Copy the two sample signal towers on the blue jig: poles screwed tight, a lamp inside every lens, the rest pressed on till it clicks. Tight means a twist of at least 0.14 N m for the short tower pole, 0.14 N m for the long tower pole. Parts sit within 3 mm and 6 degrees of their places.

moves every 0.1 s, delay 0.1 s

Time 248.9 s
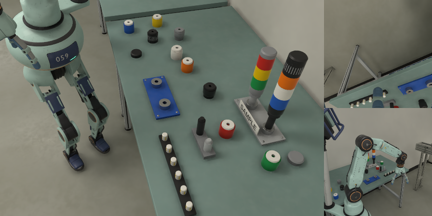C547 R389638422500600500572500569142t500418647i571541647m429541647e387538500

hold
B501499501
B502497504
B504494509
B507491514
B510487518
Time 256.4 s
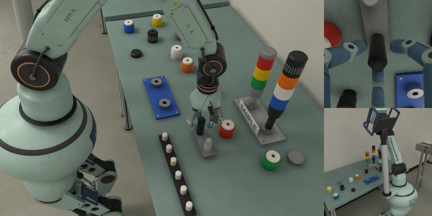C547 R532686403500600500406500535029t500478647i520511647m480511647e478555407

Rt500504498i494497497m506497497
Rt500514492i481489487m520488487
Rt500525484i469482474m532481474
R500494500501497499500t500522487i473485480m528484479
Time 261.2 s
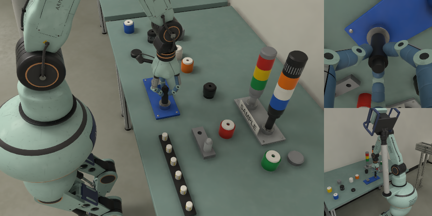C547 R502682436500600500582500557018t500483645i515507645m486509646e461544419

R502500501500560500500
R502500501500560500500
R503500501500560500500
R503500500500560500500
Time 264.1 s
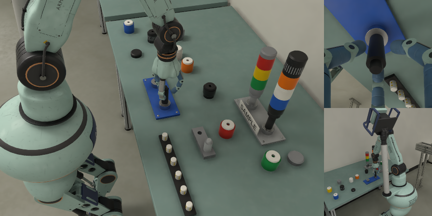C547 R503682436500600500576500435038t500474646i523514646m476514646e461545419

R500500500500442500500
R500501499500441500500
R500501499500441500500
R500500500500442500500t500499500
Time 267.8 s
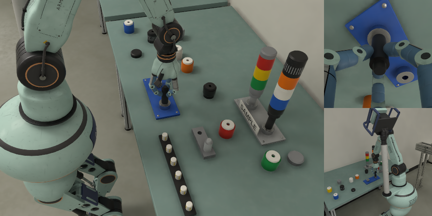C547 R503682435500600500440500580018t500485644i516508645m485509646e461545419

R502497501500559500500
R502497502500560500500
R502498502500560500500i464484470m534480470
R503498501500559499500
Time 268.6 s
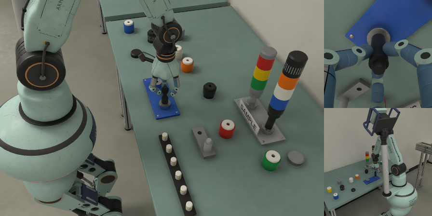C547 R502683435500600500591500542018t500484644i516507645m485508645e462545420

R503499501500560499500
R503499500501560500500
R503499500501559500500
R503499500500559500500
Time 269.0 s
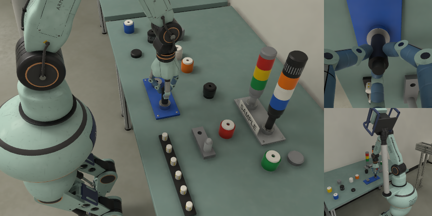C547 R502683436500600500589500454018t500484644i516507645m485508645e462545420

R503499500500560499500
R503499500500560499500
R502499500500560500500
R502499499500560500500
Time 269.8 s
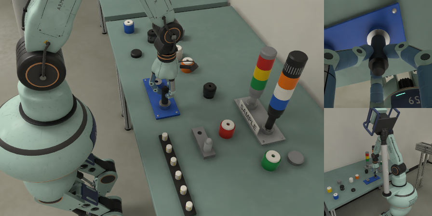C547 R503683436500600500436500423018t500485644i514509645m483507646e462545420

R500498500500512500500
Rt500523486i469484475m535484473
Rt500517490i474487482m530488480
Rt500512493i481491488m522491487
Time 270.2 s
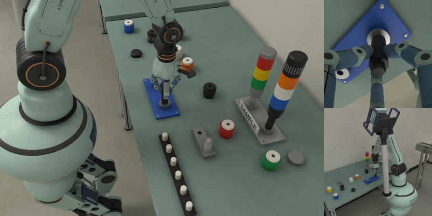C547 R503683436500600500415500447018t500485644i514509645m483508646e462545420

Rt500504498i493497497m508497497
Rt500499500i501500500m499500500
R500498501500499500500t500497500i502501500m498501500
R501499501500495500500t500496500i503502500m497502500
R501500500500477500500t500492501i505503500m495504500
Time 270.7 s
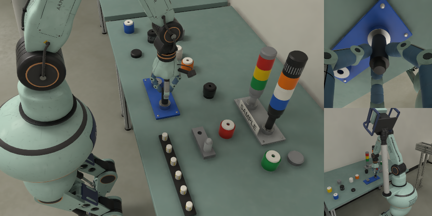C547 R503682436500600500416500445024t500482644i518510646m481509646e461545420

R500500499500457500500t500493502i506503501
R500500499500447500500i504502501m497503500
R500500500500446500500t500498501
R500500500500446500500m500501500
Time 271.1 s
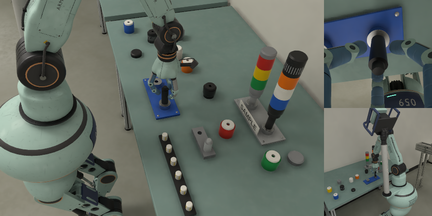C547 R503682436500600500475500403036t500474646i523513646m477513646e462545420

R500500500500445500500t500499500i501500500
R500500500500444500500
R499500500500444500500
R499500500500445500500
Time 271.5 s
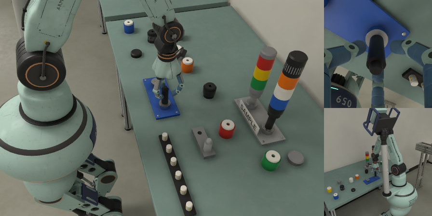C547 R503682436500600500555500417038t500474646i523513646m477513646e461545420

R500500500500445500500
R500500499500445500500
R500500499500445500500
R500500500500445500500
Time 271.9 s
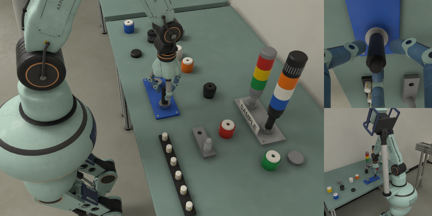C547 R503682436500600500597500475038t500474646i523513646m477513646e461545419

R500500500500445500500
R500500500500445500500
R501500500500445499500
R501500501500446499500
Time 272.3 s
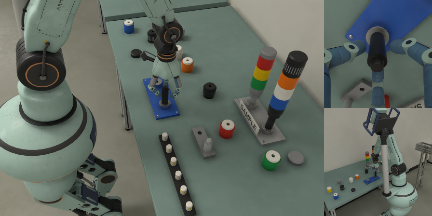C547 R503682436500600500584500555038t500474646i523513646m477513646e461545419

R500499501500445500500
R500500500499445500500
R500501499499445500500
R500501500500445500500
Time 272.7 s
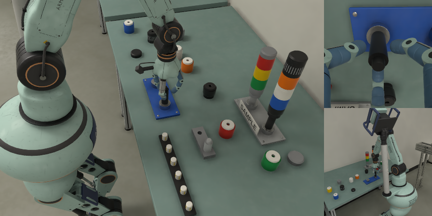C547 R503682436500600500516500599038t500474646i523513646m477513646e461545419

R500500500500445500500
R500500500500444500500
R500500500500444500500
R500500500500445499500
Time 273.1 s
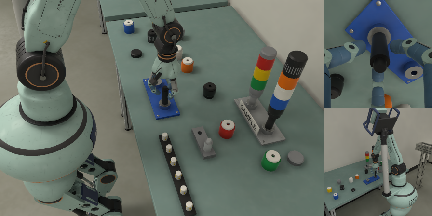C547 R503682436500600501437500578038t500474646i523513646m477513646e462545419

R500500500500446499500
R500500500500445500500
R500500500499448500500
R500500500500467499500
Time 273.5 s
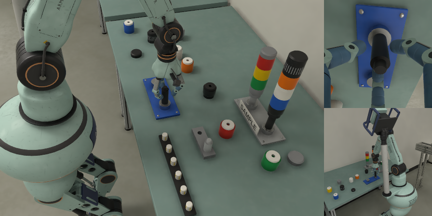C547 R503682436500600500400500507038t500474646i523513646m477513646e462545419

hold
R500500499500499500500
hold
Rt500505500i495498500m505497500
Rt500511500i490495500m510494500
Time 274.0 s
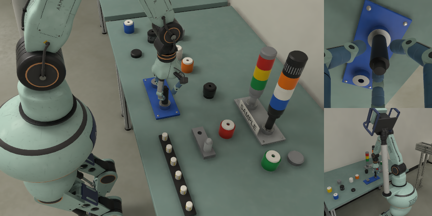C547 R503682436500600500401500488037t500474646i523513646m477513646e462545419

Rt500511500i490494500m510494500
Rt500503500i497498500m503499500
Rt500505497i491495495m510494494
Rt500516490i476487483m525486483
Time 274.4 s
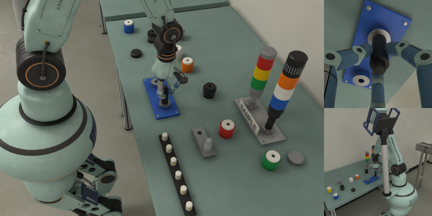C547 R503682436500600500401500488022t500483647i517509647m482510648e461545419

Rt500527482i465480470m536480469
Rt500526482i465480469m536480468
R501499500500504500500i465481470m536480469
R501498500500525500500t500522486i468483475m533482474
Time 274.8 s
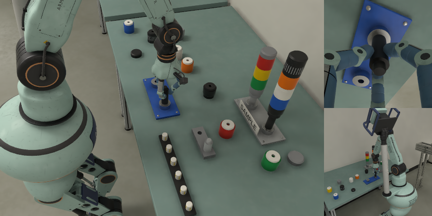C547 R503683436500600500401500488018t500485644i515508645m484509645e462545420

R501498500500547500500t500524484i465481471m535480470
R500498501500557500500i465481470
R500498501500559500500
R501498501500560500500i465482470
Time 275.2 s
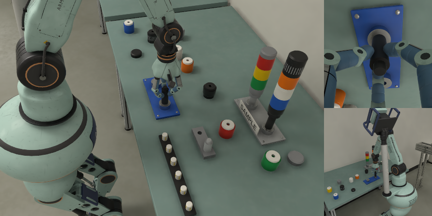C547 R503683435500600500411500545017t500485644i516508645m485509645e462545420

R501498501500560500500
R501498501500559500500
R501498501501560499500
R502498501501560499500
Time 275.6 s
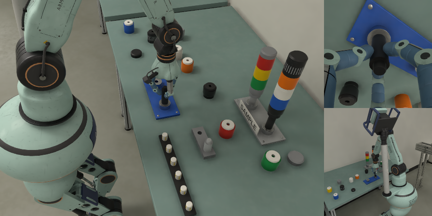C547 R502683435500600500490500599018t500485644i516507645m485509645e462545419

R502498502500560500500i464484471m534480471
R502498502500560500500
R502498502501560500500
R503498501501560500500
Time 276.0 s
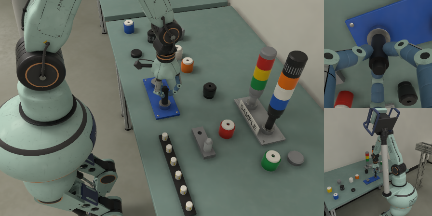C547 R502683435500600500572500570018t500484644i516507645m485508645e462545420

R503499501500560500500
R503499501500559500500
R504498500500560499500
R503498500500560499500
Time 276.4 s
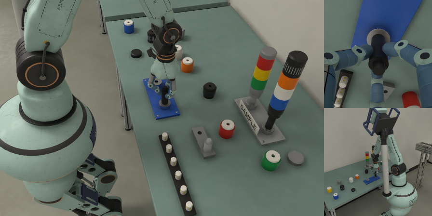C547 R502683436500600500600500499018t500484644i516507645m484508645e462545420

R502499500501560500500
R502499499501560500500
R502498499500560500500
R502498499500560500500i464486471m535482471
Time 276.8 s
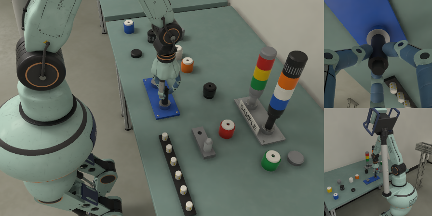C547 R502683436500600501561501421018t500484644i515506645m484507645e462545420

R502498499500559500500
R502498499500560500500
R501498499500560500500
R500498499500560500500
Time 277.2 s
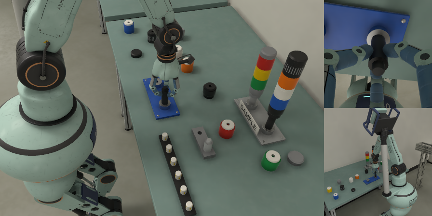C547 R503683436500600501477501403018t500484644i514508645m483507645e462545420

R500498499500556500500t500526483i466483472m537483470
R500498499500535500500
hold
hold
